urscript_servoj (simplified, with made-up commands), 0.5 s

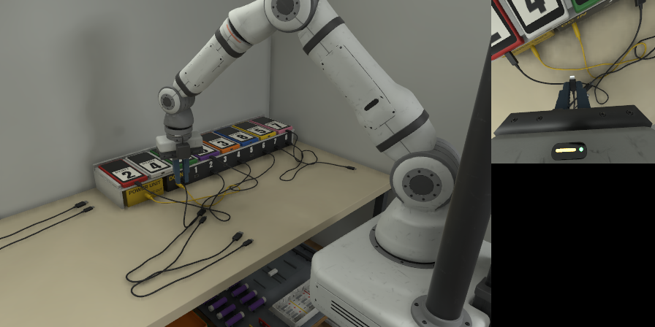R joints -21 39 94 -2 45 40, 607 205 94, 4 -1 -100, -30 -95 0, 11. Torso joints 544. Base. Camera -250 708 600, 69 -58 -43, -65 -76 0
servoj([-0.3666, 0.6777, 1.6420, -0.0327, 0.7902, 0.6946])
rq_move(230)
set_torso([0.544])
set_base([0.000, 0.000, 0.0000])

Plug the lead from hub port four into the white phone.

servoj([-0.3241, 0.8130, 1.4186, -0.0211, 0.8684, 0.3347])
rq_move(255)
